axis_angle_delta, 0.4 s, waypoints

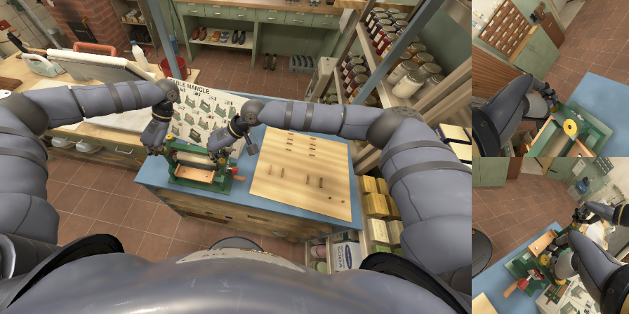R 433 79 221, 1 1 -100, -19 98 0, 3, tips 8 37 122, 25 61 126, 6 49 120, -10 42 56, -22 42 51. L 460 311 222, -1 0 -100, 83 -56 -1, 0, tips 25 -52 118, 26 -58 126, 7 -57 123, -10 -43 56, -22 -42 51. Base. Camera 120 7 747, 52 3 -85, 6 -100 0

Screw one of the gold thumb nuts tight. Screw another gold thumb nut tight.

right position: -0.6 -0.2 -0.1; rotation: -0.55 0.68 0.48 0.7; gripper: 1.8; thumb: -0.2 -0.8 0.1; index: -0.1 0.4 0.0; middle: 0.0 1.3 0.3; ring: 0.0 -0.1 0.1; little: 0.1 0.0 0.1
left position: 0.2 -0.5 0.0; rotation: -0.42 -0.75 0.52 0.8; gripper: 3.7; thumb: -1.2 3.3 0.6; index: -0.2 -1.4 -0.1; middle: -0.1 -1.7 0.3; ring: 0.0 0.1 0.6; little: 0.1 0.2 0.8
base: 0.0 0.0 0.0
